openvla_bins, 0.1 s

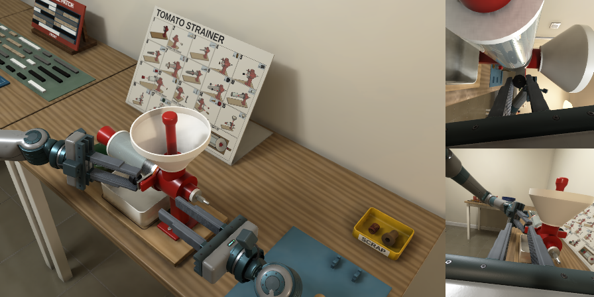R -99 123 886, -75 -43 49, 66 -48 58, 35. L -202 70 1016, 94 29 -19, 15 -84 -53, 29. Base. Camera 888, 2 -76 -65

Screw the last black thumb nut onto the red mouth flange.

128 128 128 128 128 128 69 125 127 123 119 123 133 83 128 128 128
